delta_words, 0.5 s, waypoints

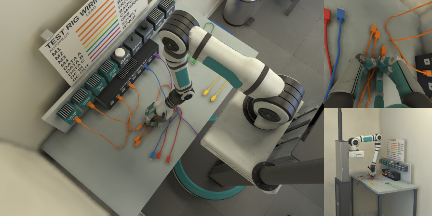R -41 1252 304, -63 66 -40, -34 23 91, 6, tips 0 -9 140, 7 -2 139, 6 7 140, -3 14 142, -12 -11 142. Base. Camera 2126, 2 96 29, 100 -2 0

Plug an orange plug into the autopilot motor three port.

R up 8 tipaway 0 close 6t500504499i492503497m494492496r503486494l511512494 B500500500
